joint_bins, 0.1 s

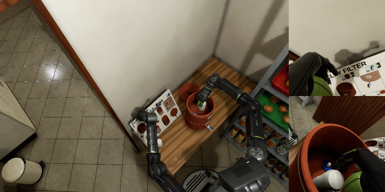R joints 73 57 -62 65 113 -95 -84, 497 -372 278, -1 0 -100, -5 100 0, 37, tips 13 20 124, 23 73 125, 7 72 125, -10 42 56, -22 42 51. L joints 84 3 -56 51 40 -85 52, 680 23 369, -3 -14 -99, -98 -19 6, 30, tips 15 -16 124, 15 -77 125, 7 -44 74, -10 -40 66, -21 -39 59. Torso joints 470. Base. Camera 194 260 1645, 42 -23 -88, -67 -74 -13

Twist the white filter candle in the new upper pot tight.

126 131 129 132 128 133 135 59 128 127 129 128 129 128 128 129 128 128 128 128 128 128 128 128 128 128 128 128 128 128 78 128 128 128 128 128 128 128 128 128 128 128 128 128 128 128 128 128 128 128
